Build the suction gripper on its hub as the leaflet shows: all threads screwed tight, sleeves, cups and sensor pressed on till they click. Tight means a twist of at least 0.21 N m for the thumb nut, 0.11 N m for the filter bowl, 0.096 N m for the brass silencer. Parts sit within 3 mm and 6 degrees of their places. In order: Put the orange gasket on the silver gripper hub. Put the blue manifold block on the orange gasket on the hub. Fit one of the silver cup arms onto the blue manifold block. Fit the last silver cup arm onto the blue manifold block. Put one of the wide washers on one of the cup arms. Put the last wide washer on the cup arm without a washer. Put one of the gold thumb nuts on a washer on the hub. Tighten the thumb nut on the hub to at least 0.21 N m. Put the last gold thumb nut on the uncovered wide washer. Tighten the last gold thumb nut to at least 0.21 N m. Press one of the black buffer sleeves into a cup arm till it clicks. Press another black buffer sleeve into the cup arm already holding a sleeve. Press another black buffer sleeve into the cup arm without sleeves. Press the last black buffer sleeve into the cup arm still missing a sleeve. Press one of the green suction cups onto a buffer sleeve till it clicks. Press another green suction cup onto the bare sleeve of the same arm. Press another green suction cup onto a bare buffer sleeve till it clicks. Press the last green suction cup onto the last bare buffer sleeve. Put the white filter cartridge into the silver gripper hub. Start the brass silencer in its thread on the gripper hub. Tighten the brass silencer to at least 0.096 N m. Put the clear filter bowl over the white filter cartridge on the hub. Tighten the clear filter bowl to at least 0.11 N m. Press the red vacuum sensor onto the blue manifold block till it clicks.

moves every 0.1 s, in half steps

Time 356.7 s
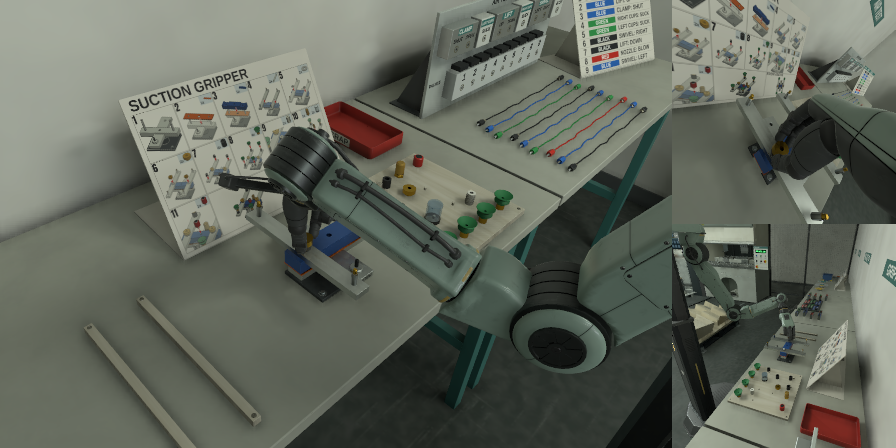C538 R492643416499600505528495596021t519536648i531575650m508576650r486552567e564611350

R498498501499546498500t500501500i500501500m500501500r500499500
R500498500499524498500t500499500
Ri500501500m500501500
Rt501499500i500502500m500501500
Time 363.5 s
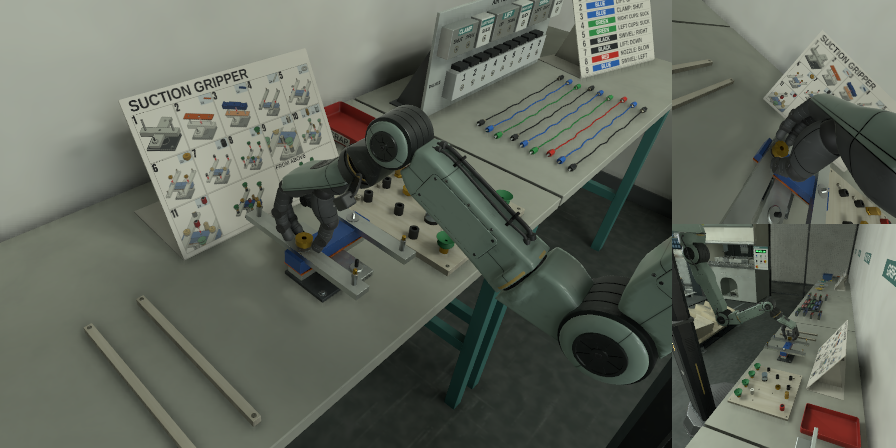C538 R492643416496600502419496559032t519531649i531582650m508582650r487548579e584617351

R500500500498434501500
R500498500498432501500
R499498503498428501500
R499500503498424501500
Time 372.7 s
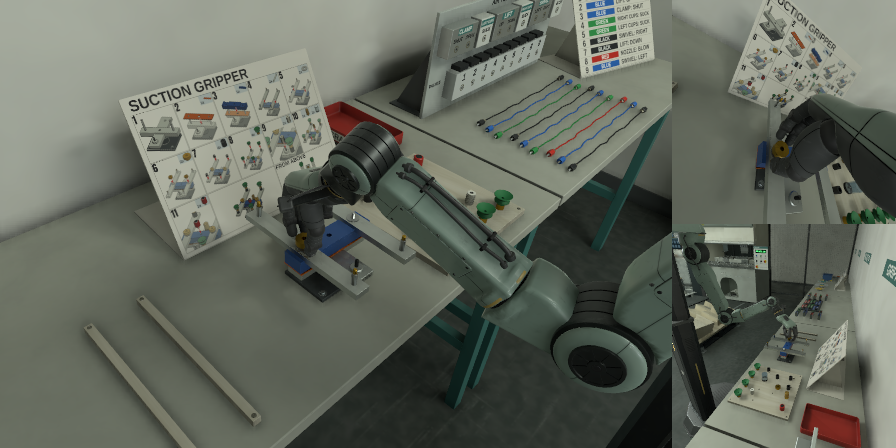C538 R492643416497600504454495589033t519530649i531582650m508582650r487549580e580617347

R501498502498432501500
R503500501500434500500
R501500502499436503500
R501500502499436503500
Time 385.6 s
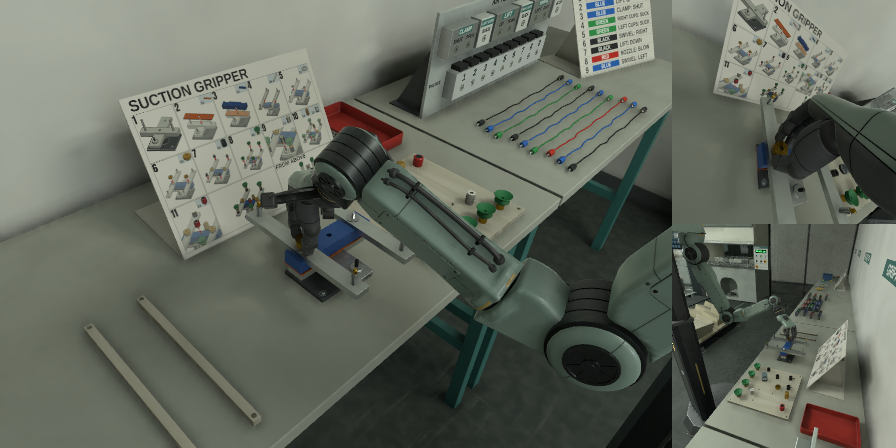C538 R492644416497600504476495597021t519535649i531576650m508575649r487552567e576616348

R496500500500580500500
R496500500501582497500t502509498i499495499m499497499
R496498500501568497500t501504500i500498500m500499500
R496498500501546497500t501500500i500501500m500501500
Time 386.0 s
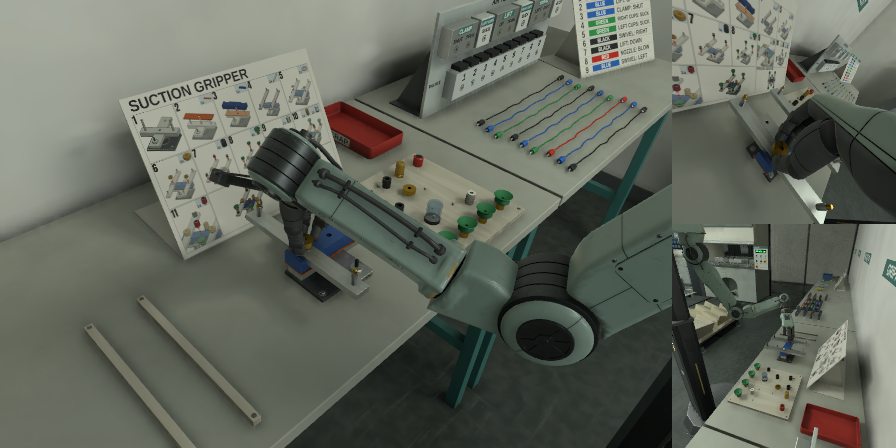C538 R492644416500600505539495592022t518535649i531576650m508575650r487552567e561609351

R498498501499524498500t501500500
R500500500500508500500t501499500i500501500m500501500
Ri500502500
Rt501498500i500503500m500503500
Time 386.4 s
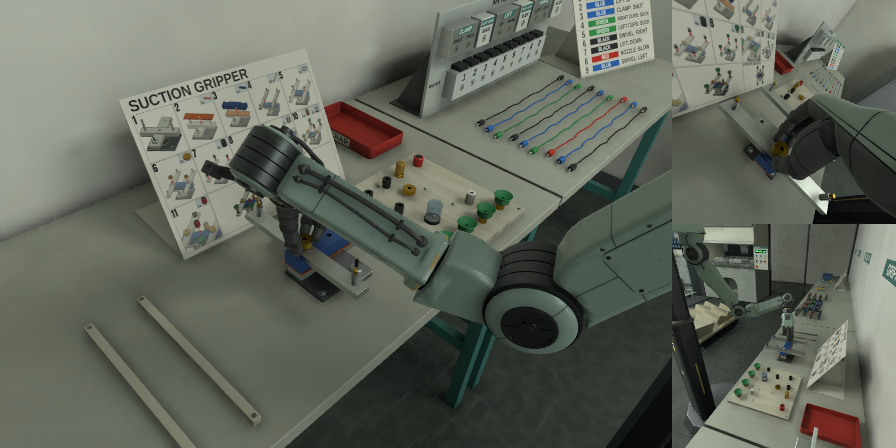C538 R492644416500600505548495588025t518533649i531577650m508577650r487552567e558607352

Rt501496500i500504500m500504500
hold
R500498500500496500500t500499500i500502500m500502500r500498505
R500500500500464500500i500501500m500501500r500497508
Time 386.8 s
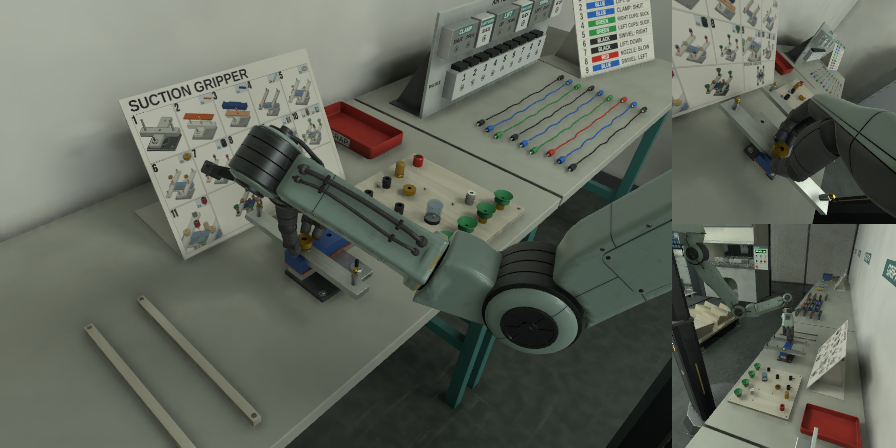C538 R491643416500600505547495588032t519529649i531581650m508581650r487551568e558607352

R502500499500430500500m500501500r500498509
R504500500500420500500r500499507
R504500500500422500500
R502500499501422502500r500500503
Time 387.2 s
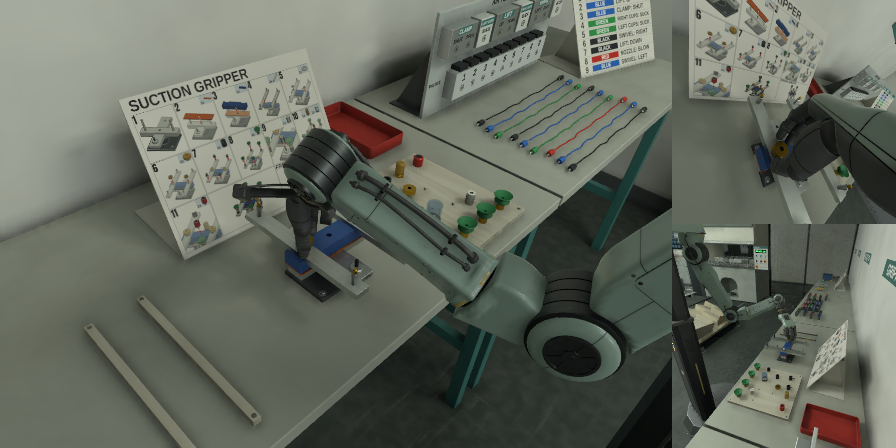C538 R492643416499600504494496600032t519530649i531581650m508582650r487549578e572615348

R500500500499426503500
R503500501499432503500
R503500501501432502500
R503500501501432502500
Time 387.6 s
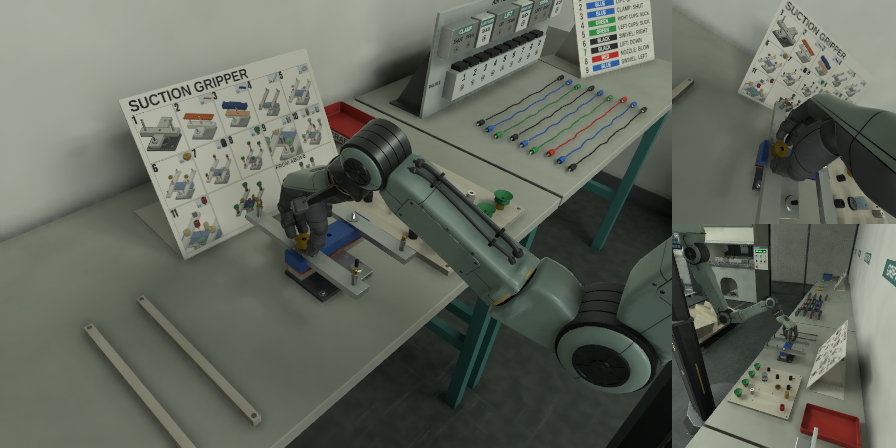C538 R492643416496600503443496582032t519530649i531581650m508582650r487549580e582618348

R501500502498434501500
R501500502498434501500
R499500503499432503500
R501500502499432503500
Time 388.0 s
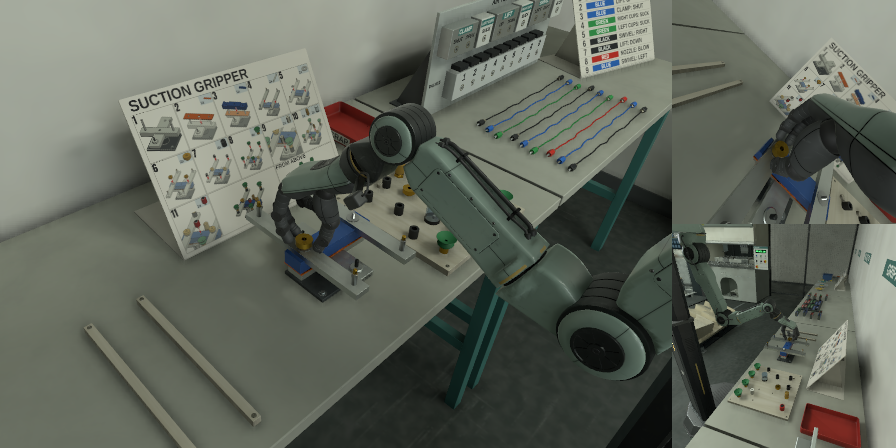C538 R492644416495600501410495544032t519530649i531581650m508582650r487549580e584617353

R501500502498432501500
R498500501498428501500
R498500501498422501500
R501500502499420498500t500504500i500498500m500498500
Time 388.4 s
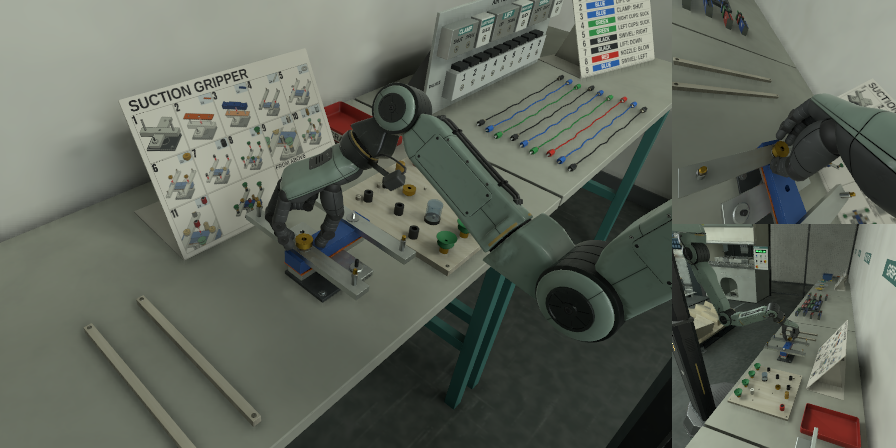C538 R492644416495600498401495490032t519530649i531581650m508582650r487549580e579613364

R499498503499418498500t500507500i500495500m500495500
R498498501498416501500i500495500
R501498502498428501500t500501500i500495500m500495500
R500498500497450499500i500499500m500495500
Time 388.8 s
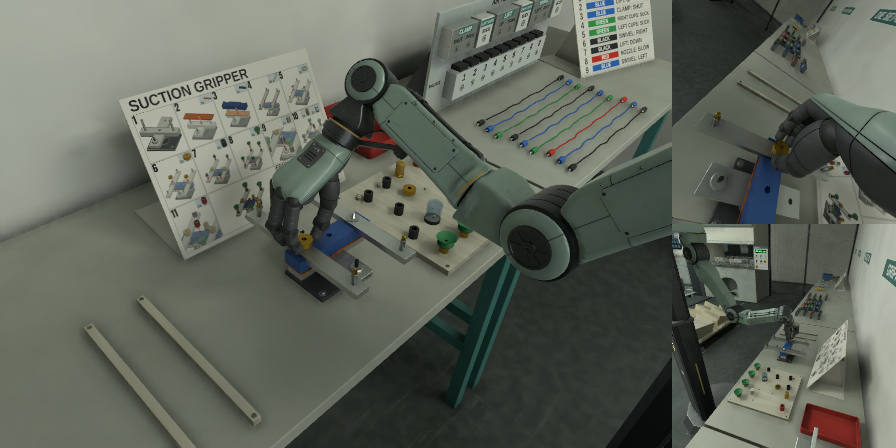C538 R492644417497600496423495436023t519535649i531578650m508577650r487549580e568602378

R500498500497496499500t500504499i499498500m500499500
R502498499499548498500t501509498i499496499m500499499r500500498
R504498498500576500500t501513497i499494498m500498498r500500496
R503498496501582502500t502514497i499493498m500496498
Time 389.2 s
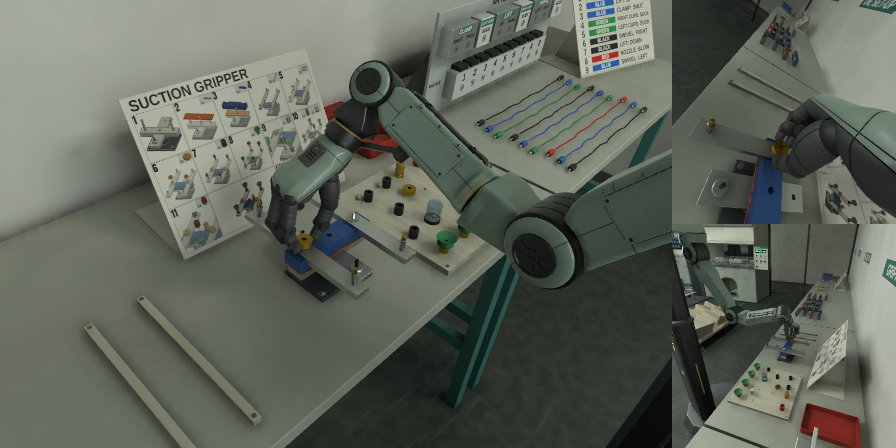C538 R492644417498600496414496449021t518536649i531577651m508576650r487549579e573607373

R500500496500584500500t503512497r500500496
R500498496500580500500t504512497i499492498m500495498r500500497
R500498496501574502500r500500497
R498498496503572501500t505512497r500500497
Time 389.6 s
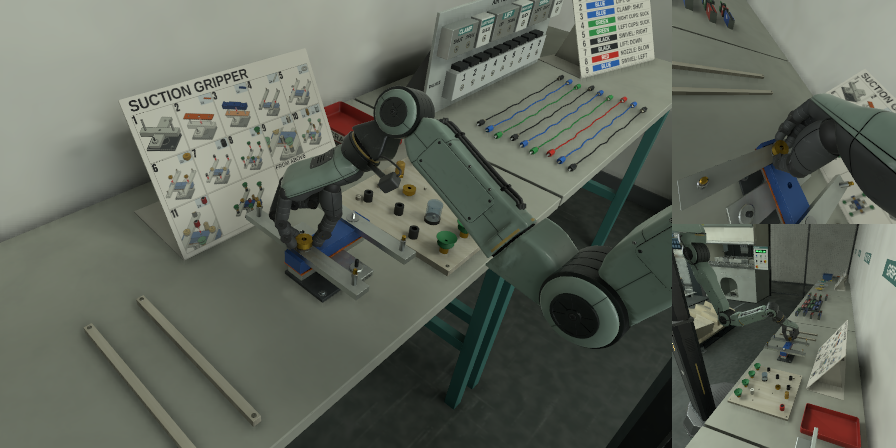C538 R492644417496600498400496508020t517537649i531577650m508576649r487549574e582615359

R498498496503570501500
R498498496501568502500r500501497
R498498496500566500500
R496498497502566499500r500501497
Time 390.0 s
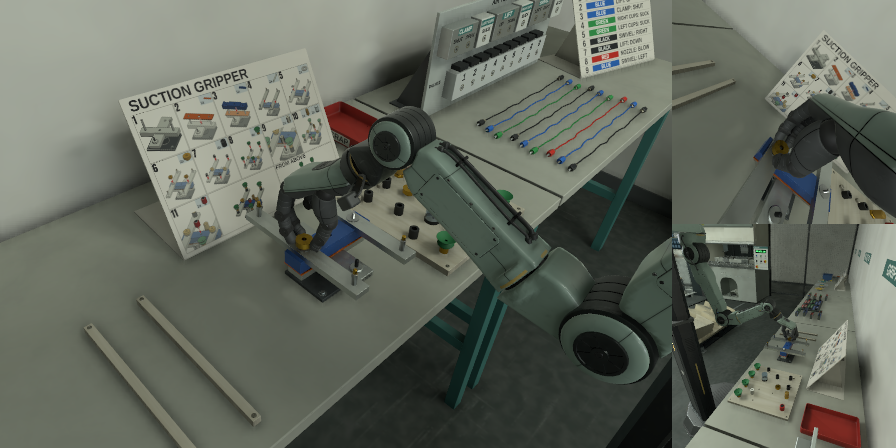C538 R492644416495600500422496562020t518537649i531577650m509575649r487550570e584618350

R496498497502568499500
R496498497503566501500m499496499r499501498
R496498497502568499500
R495498498502572499500
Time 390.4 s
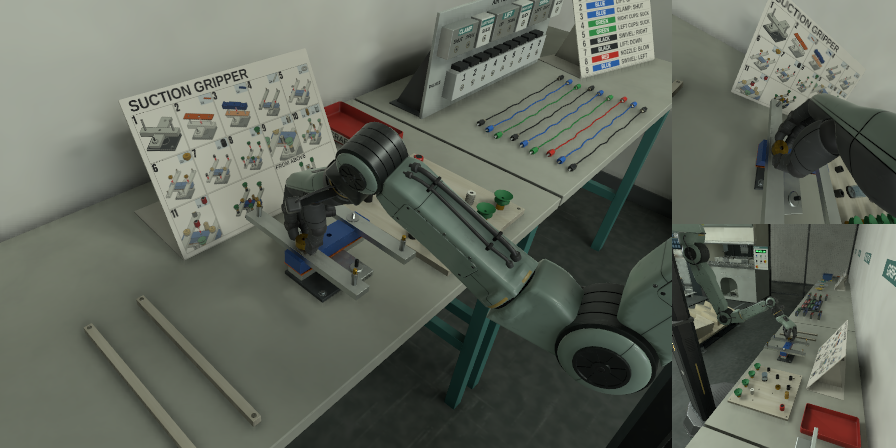C538 R492644416496600503463496593020t518537649i531577650m508575649r486551568e580617347

R495500498502574499500
R496498500500576500500
R496498500499580498500
R494498501501576497500t503508498i499495498m500498499
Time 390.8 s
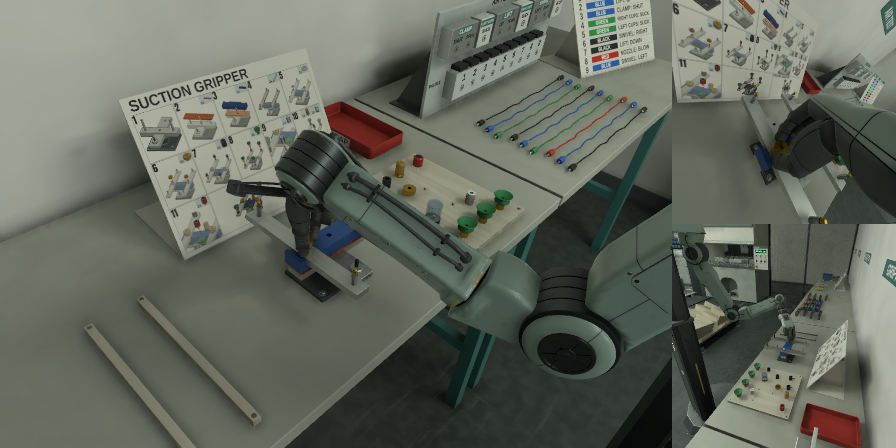C538 R492644416498600504520496598020t518537649i531577650m508574649r486551567e567612349

R496498500501558497500t501501500i500499500m500499500
R496498502500536500500t501500500i500501500m500501500
R498498501500518500500t501499500i500501500
R498498501i500501500m500501500
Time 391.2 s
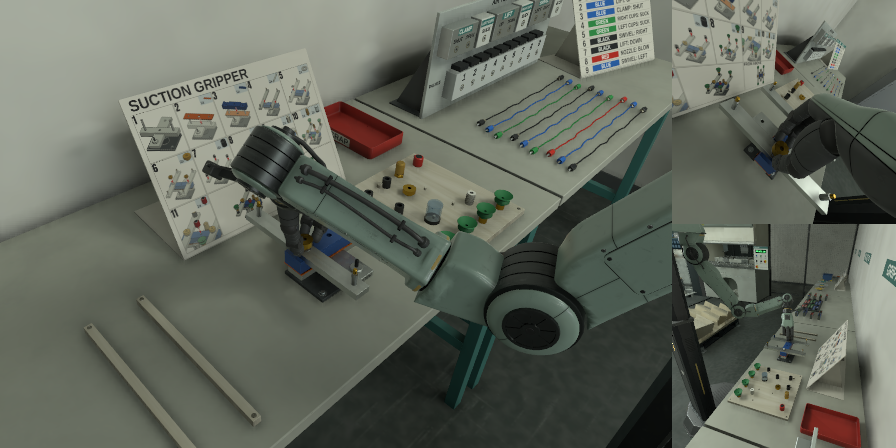C538 R492644416500600505549495587023t517535649i531578650m508576650r486551567e558607352

Rt501500500i500502500m500501500
Rt501497500i500505500m500505500
Rt501495500m500507500r500498505
Rt502495499r501497507
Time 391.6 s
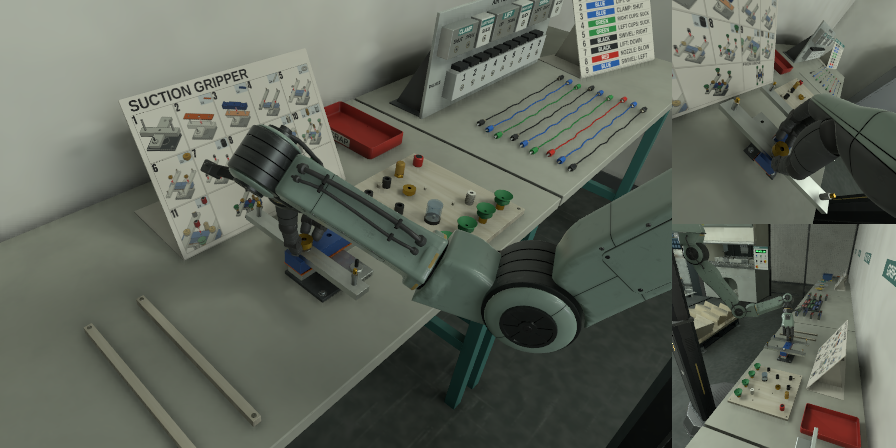C538 R491644416500600505549495587030t518532649i531582650m508580650r486550568e558607352

R502500499500494500500t501498499m500502500r501498509
R502500499500464500500t501500500i499499500r500500507
R502500499500430500500
R504500500500418500500r500500503
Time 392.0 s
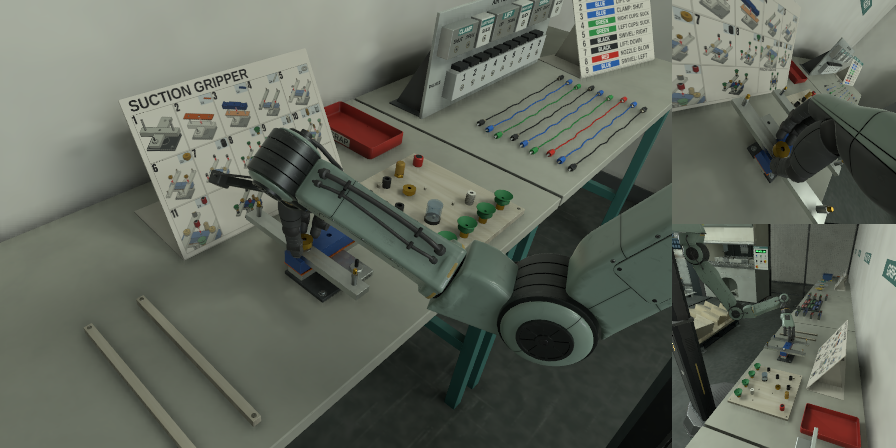C538 R491644416500600505531496595034t519530649i531582650m508583650r486548578e565611350

R504500500500420500500
R502500499501424502500
R500500500501428502500
R501500502501430502500
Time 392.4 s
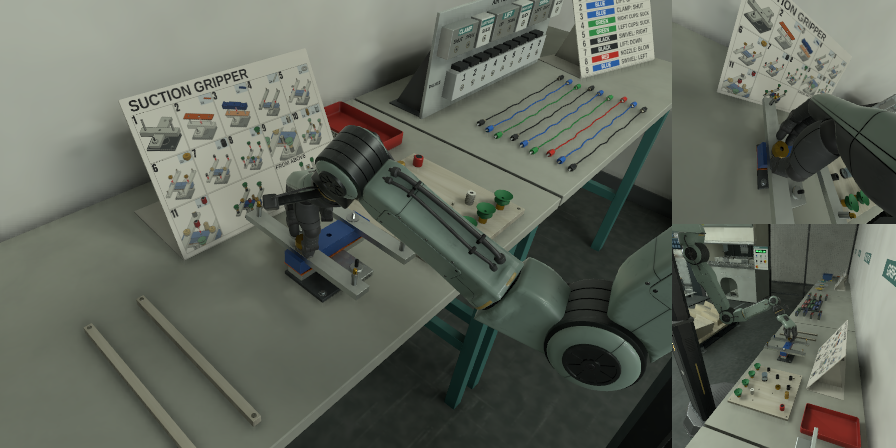C538 R492644416497600504466496594033t520530649i530582650m508582650r487548580e578617347

R503500501499432503500
R503500501499434503500
R501500502499434503500
R500500500498434501500
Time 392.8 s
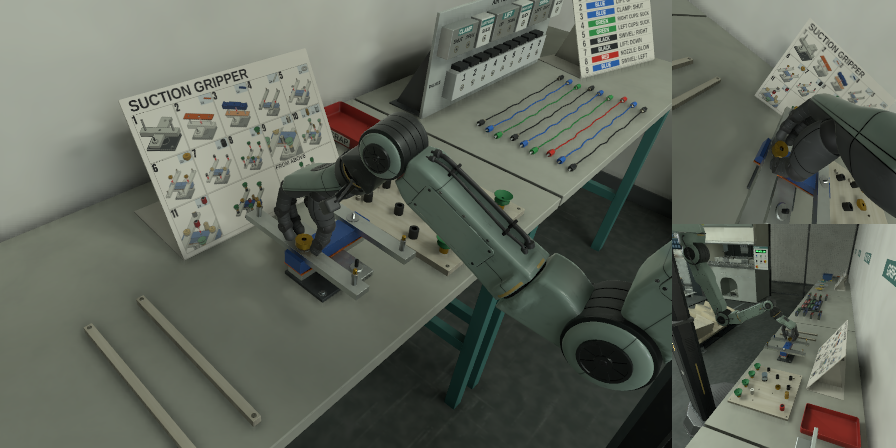C538 R492644416496600502424495565033t520530649i530582650m508582650r487548580e584618350

R500500500500432500500
R499500503500432500500
R501500502498432501500
R501498502498428501500
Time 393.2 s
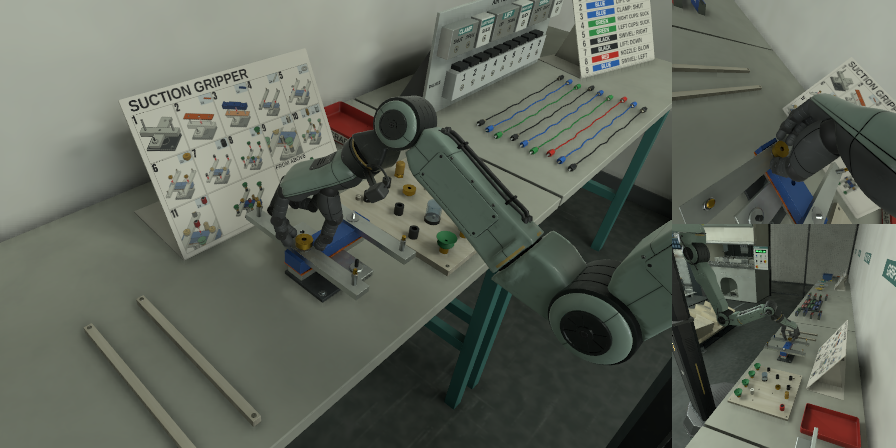C538 R492644416496600500402496519033t520530649i530582650m508582650r487548580e582616357

R499500503498426501500
R499500503498424501500t500502500i500497500m501499500
R499500503497420499500t500506500i500494500m501495500
R498498501497416499500i500494500m500492500
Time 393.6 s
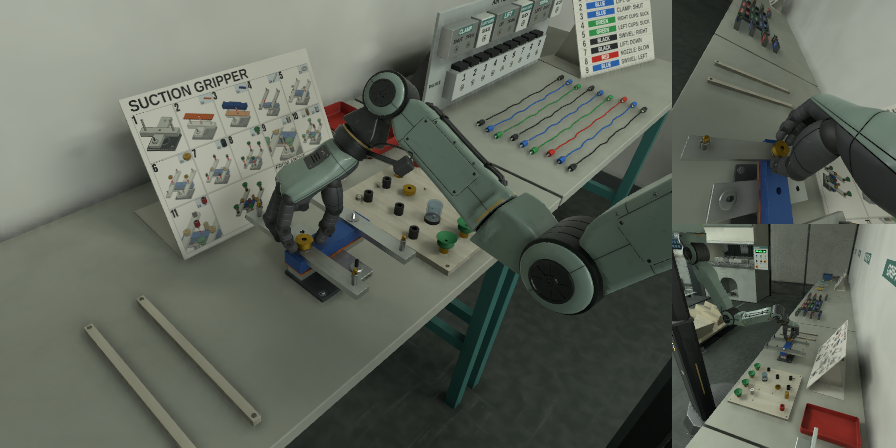C538 R492644417496600497408496462029t520532649i530579650m508581650r487548580e574608371

R498496501497428499500t500505500i500494500m500495500
R500496500497448499500t500500499i500499499m500495500
R502498499500490500500t500504499i500497499m500500499
R502500499500542500500t500509498i500495499m500498499r500501497
